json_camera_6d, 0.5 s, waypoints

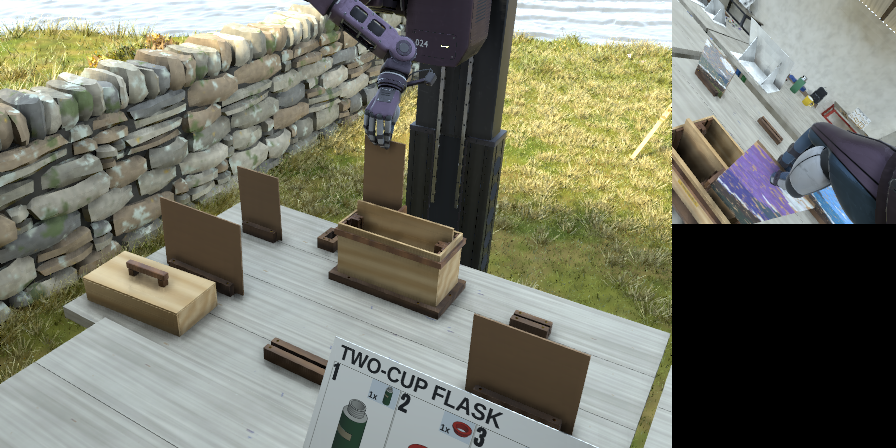R 109 -177 1471, -3 90 43, -38 39 -84, 0, tips 13 32 104, 17 43 106, 6 42 104, -10 40 102, -23 40 91. Base. Camera 893, 1 -87 -49
{"arm": {"position": [0.109, -0.177, 1.471], "rotation": [0.925, 0.189, -0.331, -0.380, 0.385, -0.841], "gripper": 0.000, "thumb": [0.013, 0.032, 0.104], "index": [0.017, 0.043, 0.106], "middle": [0.006, 0.042, 0.104], "ring": [-0.010, 0.040, 0.102], "little": [-0.023, 0.040, 0.091]}, "base": [0.000, 0.000, 0.000]}

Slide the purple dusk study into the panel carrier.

{"arm": {"position": [0.106, -0.175, 1.469], "rotation": [0.910, 0.209, -0.358, -0.413, 0.377, -0.829], "gripper": 0.000, "thumb": [0.013, 0.056, 0.093], "index": [0.016, 0.027, 0.098], "middle": [0.004, 0.036, 0.101], "ring": [-0.010, 0.038, 0.101], "little": [-0.023, 0.040, 0.091]}, "base": [0.000, 0.000, 0.000]}
